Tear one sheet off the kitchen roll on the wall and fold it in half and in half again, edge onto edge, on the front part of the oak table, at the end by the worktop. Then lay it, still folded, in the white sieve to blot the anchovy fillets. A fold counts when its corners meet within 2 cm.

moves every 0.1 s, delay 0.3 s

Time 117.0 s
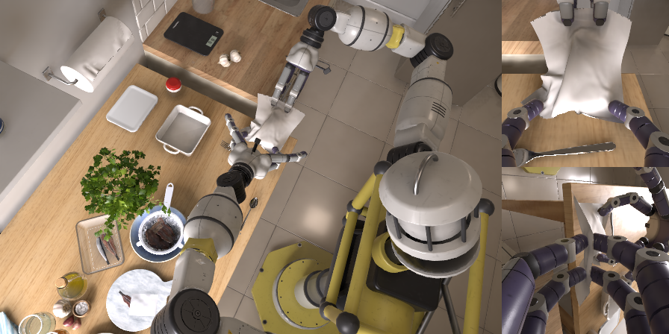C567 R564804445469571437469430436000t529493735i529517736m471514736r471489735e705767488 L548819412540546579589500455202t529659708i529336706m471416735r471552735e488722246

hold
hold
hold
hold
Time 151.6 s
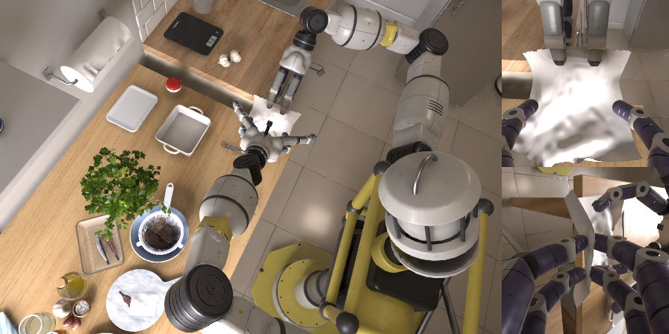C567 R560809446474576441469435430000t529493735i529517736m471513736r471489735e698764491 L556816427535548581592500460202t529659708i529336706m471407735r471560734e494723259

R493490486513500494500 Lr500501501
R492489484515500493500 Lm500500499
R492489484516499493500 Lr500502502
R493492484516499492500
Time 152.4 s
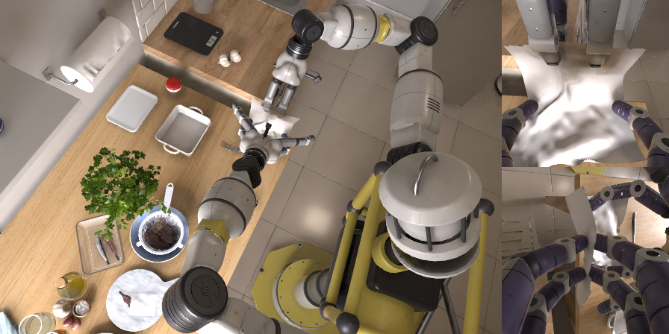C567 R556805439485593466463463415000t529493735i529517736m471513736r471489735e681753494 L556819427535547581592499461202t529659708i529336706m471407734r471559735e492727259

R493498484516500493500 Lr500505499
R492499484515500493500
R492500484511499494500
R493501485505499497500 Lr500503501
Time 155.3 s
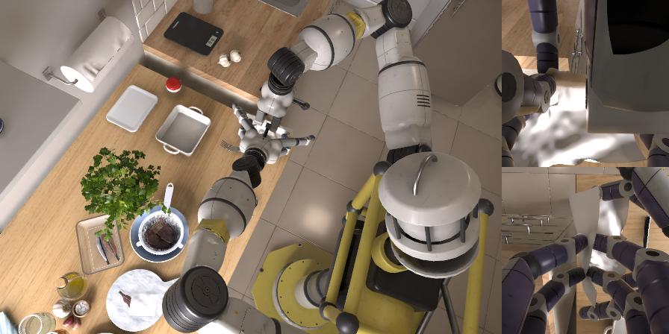C567 R551803426503600507461507408000t529493735i529517736m471513736r471489735e643730490 L556819427535547581592500461202t529659708i529336706m471407735r471560735e492727259

L500502499500500500500m500499498r500500501
L498497493500499500500
L494491485500498501500r500499501
L489484474m500499500
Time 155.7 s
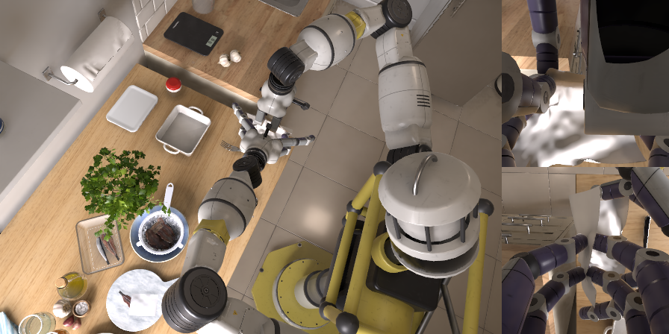C567 R551803426503600507461507408000t529493735i529517736m471513736r471489735e644730490 L556819427534547581592500461202t529659708i529336706m471407735r471560734e491728259

L485482467
L489488477
L496496492
hold
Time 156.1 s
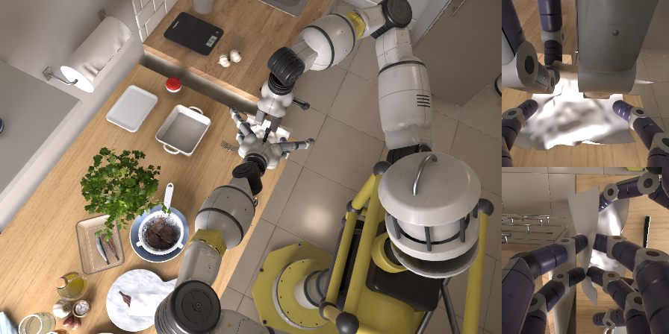C567 R551803426502600506461507408000t529493735i529517736m471513736r471489735e644730490 L552814419532547582593501464202t529659708i529336706m471406734r471560735e488727251

hold
hold
hold
hold
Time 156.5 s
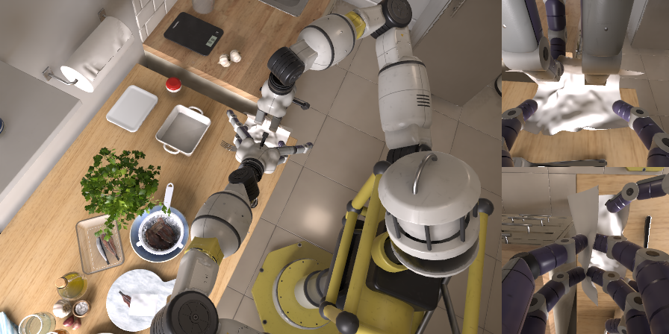C567 R551803426503600507461507408000t529493735i529517736m471513736r471489735e644730490 L551812415533547582593501463202t529659708i529336706m471406734r471559735e487723245

hold
hold
hold
hold
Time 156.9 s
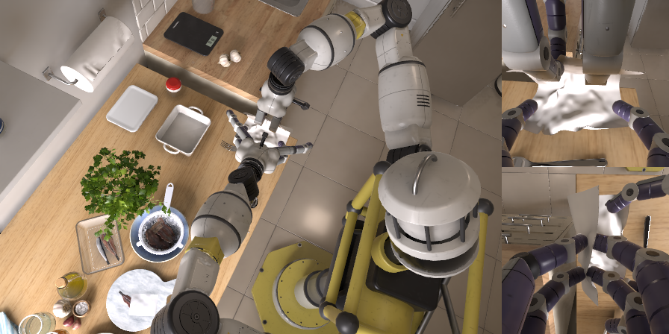C567 R551803426503600507461507408000t529493735i529517736m471513736r471489735e643730490 L551812415533547582593501463202t529659708i529336706m471406734r471559735e487722245

hold
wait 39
L497496493
L492491485
L486485476
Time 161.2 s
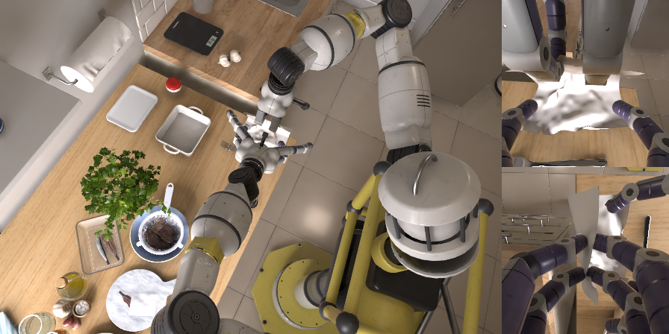C567 R551803426503600507461507408000t529493735i529517736m471513736r471489735e644730490 L551812415533547582593501463202t529659708i529336706m471406734r471559735e487722245

R500500499 L482482471
R498502497504500498500 L473479470
R496504493508499496500 L467479471
R494506490512499495500 L463478472499502499500
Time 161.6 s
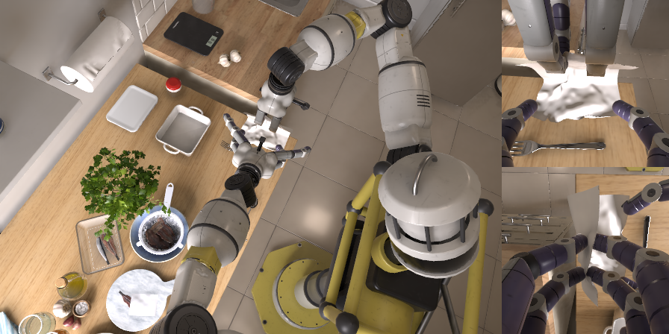C567 R551803426502600507461507408000t529493735i529517736m471513736r471489735e644730490 L547807407532547582593501463202t529659708i529336706m471406734r471559735e487718239

R494507489514499494500 L462478473e523451478
R493509487514498493500 L462478473499502500500
R492511484515498493500e444477474 L462478472499502501500
R491514482515499493500e443471466 L462478473499502501500
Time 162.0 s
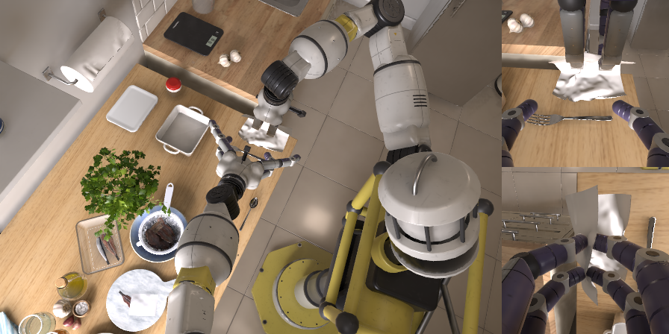C567 R550805424506598516462518409000t529492735i529517736m471513736r471488735e634726487 L535799396533546582593501463202t529659708i529336706m471406734r471559735e490703225

R492515481514500494500e443469459 L462477474
R492518482513500494500e448477462 L462478474499501500500
R493521485511499496500e455482464 L462477474499501500500
R496520490507499497500e469485471 L462478473
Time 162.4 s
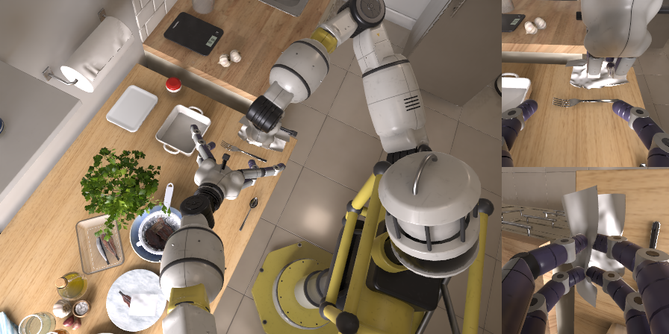C567 R547809419515591538466541415000t529492735i529516736m471513736r471488735e611715475 L519790383535546582592501460202t529659708i529336706m471406734r471559735e498689215

R499515495e486492485 L463479474499502501500
R499507498499500501500 L466480477
L470483480499501500500
R500500500 L478488484
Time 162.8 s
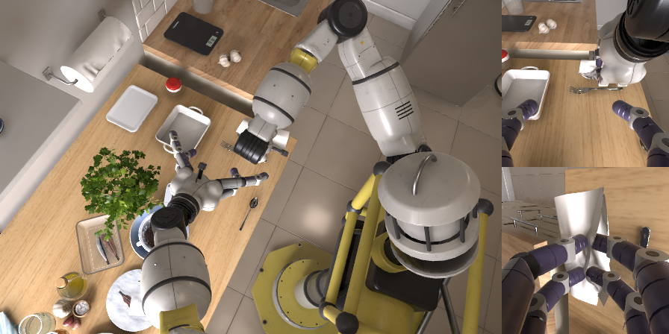C567 R545817413522581554470558424000t529492736i529516736m471513736r471488735e591707458 L503780371537546581591500459202t529659708i529336706m471406734r471559735e503681206

L484491489
L492496496
L497499500
hold
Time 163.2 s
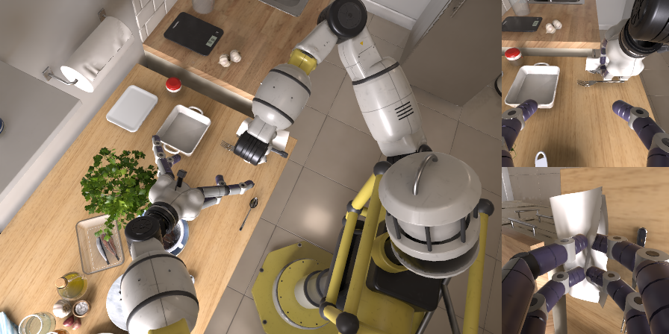C567 R545819413521582553469558424000t529492736i529516736m471513736r471488735e590706457 L491772361538546580590500457202t529659708i529336706m471406734r471559735e506678201

L500500500
hold
hold
hold
hold
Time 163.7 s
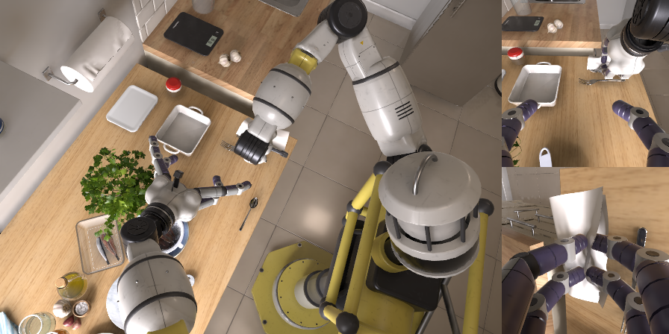C567 R545819413521582553469557424000t529492736i529516736m471513736r471488735e590706457 L489771360538547580590500457202t529659708i529336706m471406734r471559735e506677201

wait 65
R500494499
R499489498
R498488496
R497492494
R497501494
R498510495
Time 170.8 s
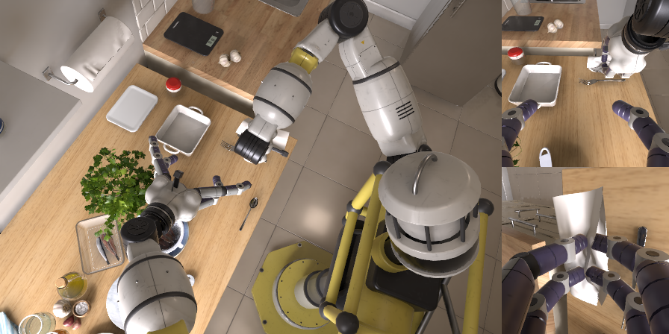C567 R545818413521582553469557424000t529492736i529516736m471513736r471488735e591705457 L489771360538547580590500457202t529659708i529336706m471406734r471559735e506677200

R499513497
R499511499
R500507500
hold
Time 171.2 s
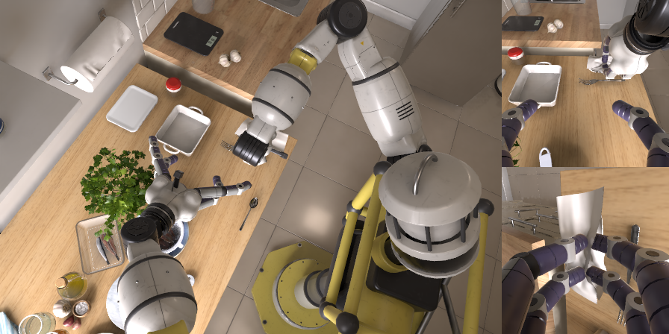C567 R544817410521582553469557424000t529492736i529516736m471513736r471488735e589705456 L489771360538547580590500457202t529659708i529336706m471406734r471559735e506677201

hold
hold
hold
hold
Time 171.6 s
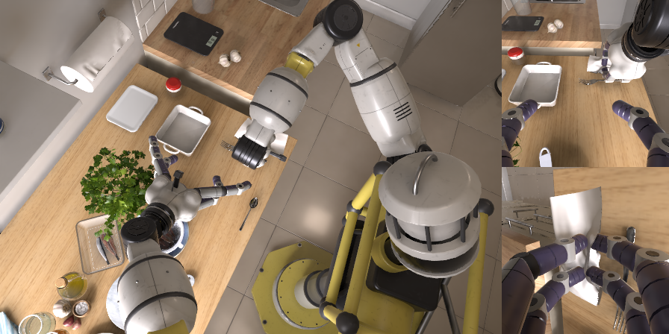C567 R543820410521582553469557424000t529492736i529516736m471513736r471488735e587707455 L489771360538547580590500457202t529659708i529336706m471406734r471559735e506677200

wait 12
Rt501510494i500482491m500484491r500515492
Rt501485499i500506497m500509497r500490498
Rt500461500i500531499m500534499r500465500
Rt500465501i500540501m500541501r500457502
Rt500471499m500534501r500468501
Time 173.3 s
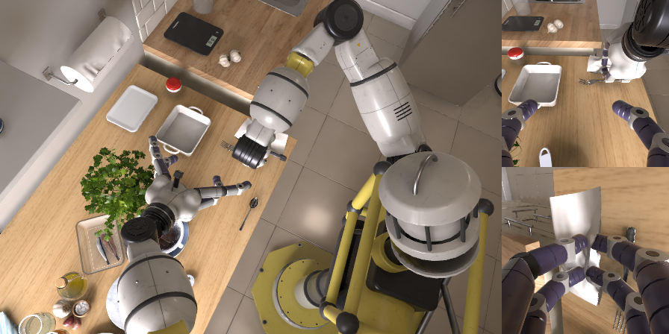C567 R543820410521582553469557424000t529492736i529516736m471513736r471488735e587707455 L489771360538547580590500457202t529659708i529336706m471406734r471559735e506677200

Rt500487499i500521501m500523501
Ri500519502m500521502
Ri500520502m500522502
Ri500522502m500523502
